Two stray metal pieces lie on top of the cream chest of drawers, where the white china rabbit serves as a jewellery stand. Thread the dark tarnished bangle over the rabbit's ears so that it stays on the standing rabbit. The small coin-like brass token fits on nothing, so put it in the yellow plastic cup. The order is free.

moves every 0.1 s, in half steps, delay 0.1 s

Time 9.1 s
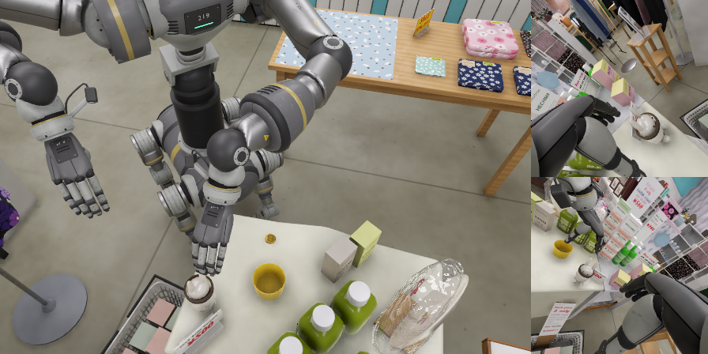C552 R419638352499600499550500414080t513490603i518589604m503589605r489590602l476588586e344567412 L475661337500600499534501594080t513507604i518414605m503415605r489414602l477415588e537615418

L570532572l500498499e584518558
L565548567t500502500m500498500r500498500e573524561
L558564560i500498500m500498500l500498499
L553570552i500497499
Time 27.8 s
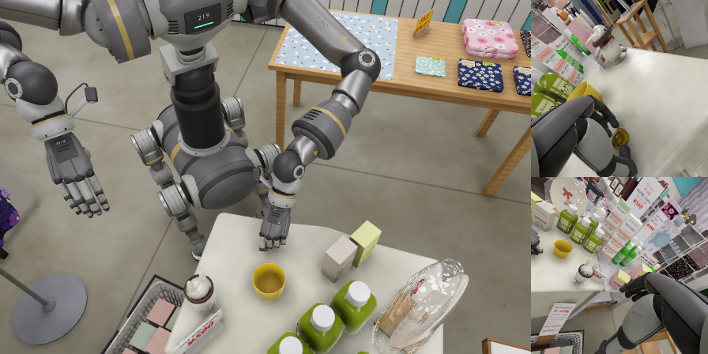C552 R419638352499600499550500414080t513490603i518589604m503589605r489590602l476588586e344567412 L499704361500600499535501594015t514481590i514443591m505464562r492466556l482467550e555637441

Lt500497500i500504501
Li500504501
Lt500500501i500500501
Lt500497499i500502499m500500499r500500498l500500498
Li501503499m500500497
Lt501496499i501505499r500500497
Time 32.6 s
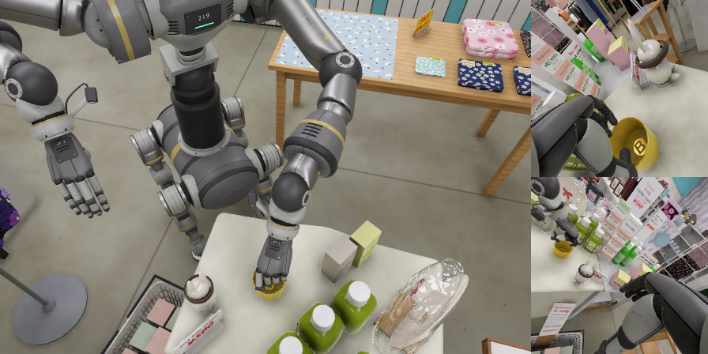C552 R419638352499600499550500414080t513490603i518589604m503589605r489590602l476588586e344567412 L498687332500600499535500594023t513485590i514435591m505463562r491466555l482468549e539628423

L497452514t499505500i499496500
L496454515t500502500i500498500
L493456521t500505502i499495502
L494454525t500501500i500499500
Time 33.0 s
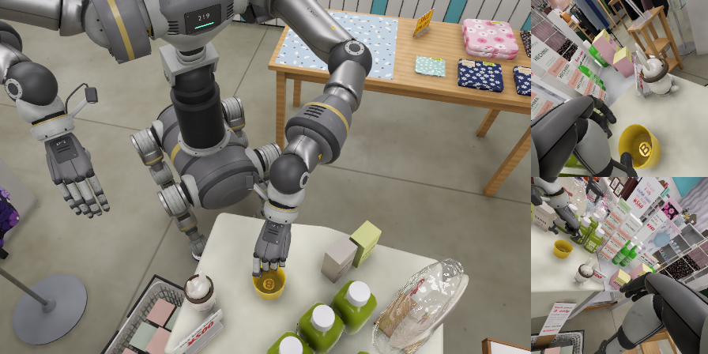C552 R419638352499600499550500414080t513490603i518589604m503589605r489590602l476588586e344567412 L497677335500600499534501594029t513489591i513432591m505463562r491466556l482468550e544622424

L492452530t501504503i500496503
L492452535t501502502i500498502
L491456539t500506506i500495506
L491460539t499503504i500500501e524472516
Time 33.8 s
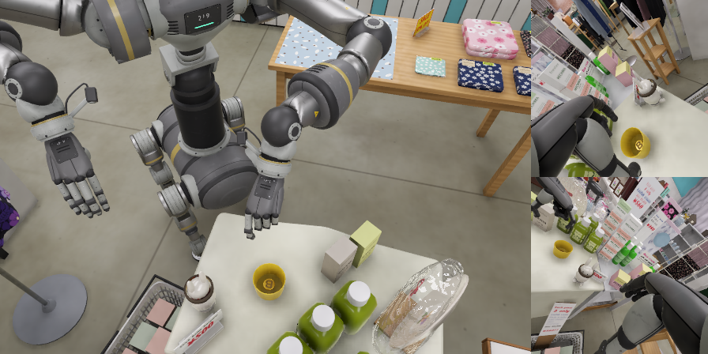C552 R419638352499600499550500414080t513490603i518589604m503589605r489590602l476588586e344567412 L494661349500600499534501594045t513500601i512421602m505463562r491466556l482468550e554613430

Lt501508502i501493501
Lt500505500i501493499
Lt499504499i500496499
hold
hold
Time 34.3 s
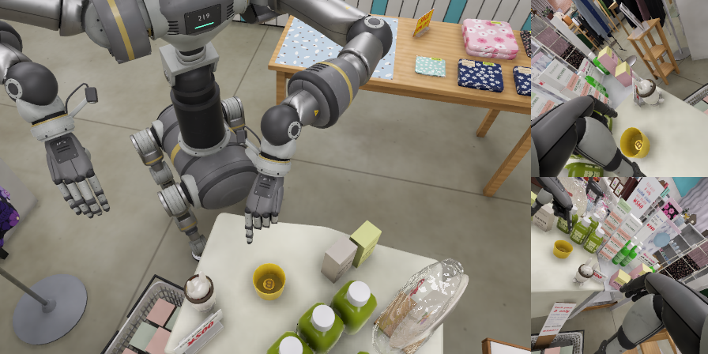C552 R419638352499600499550500414080t513490603i518589604m503589605r489590602l476588586e344567412 L494661349500600500534500594060t513510604i513412604m505463562r491466556l482468550e554612430

L500498500
hold
hold
hold
hold
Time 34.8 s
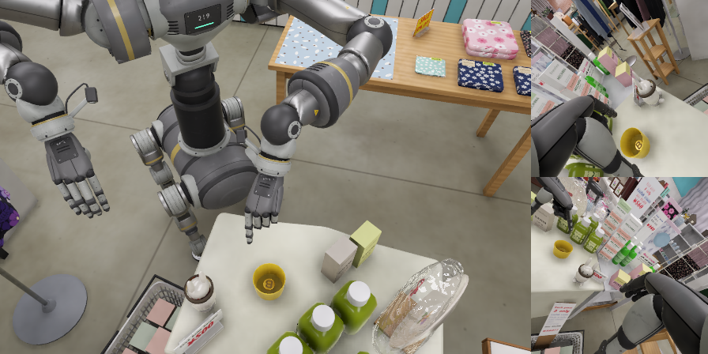C552 R419638352499600499550500414080t513490603i518589604m503589605r489590602l476588586e344567412 L494661349500600500535500594061t512511603i513411604m505463562r491466556l482468550e554612430

hold
hold
hold
hold
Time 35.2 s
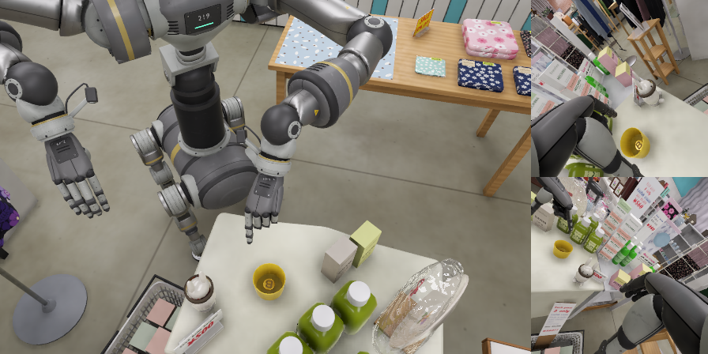C552 R419638352499600499550500414080t513490603i518589604m503589605r489590602l476588586e344567412 L494661349500600500535500594061t512511603i513411604m505463562r491466556l482468550e554612430

hold
hold
hold
hold
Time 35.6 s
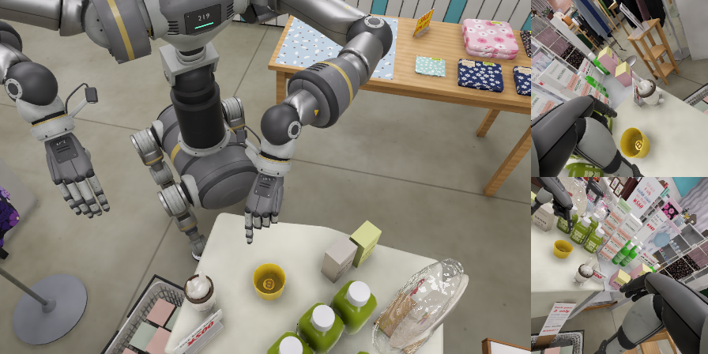C552 R419638352499600499550500414080t513490603i518589604m503589605r489590602l476588586e344567412 L494661349500600500534500594061t512511603i513411604m505463562r491466556l482468550e554612430

done
